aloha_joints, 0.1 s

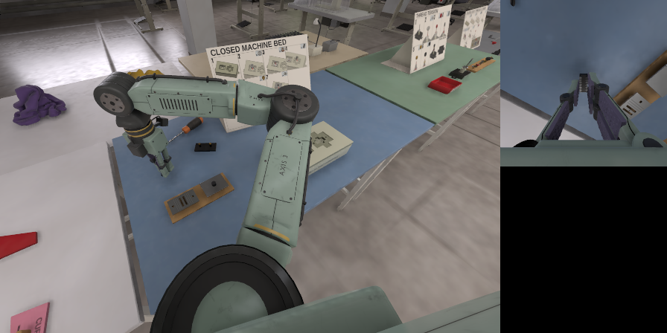R joints 36 101 -81 112 104 -94 -71, 641 164 49, -1 0 -100, -53 -85 1, 13. Torso joints 618. Base. Head -13 51. Camera 230 -18 492, 62 -15 -77, -23 -97 0
[0.628, 1.766, -1.414, 1.958, 1.817, -1.644, -1.232, 0.11, 0.618, 0.000, 0.000, 0.000, -0.235, 0.884]

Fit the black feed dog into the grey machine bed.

[0.676, 1.815, -1.356, 1.946, 1.884, -1.679, -1.194, 0.06, 0.617, 0.000, 0.000, 0.000, -0.233, 0.884]
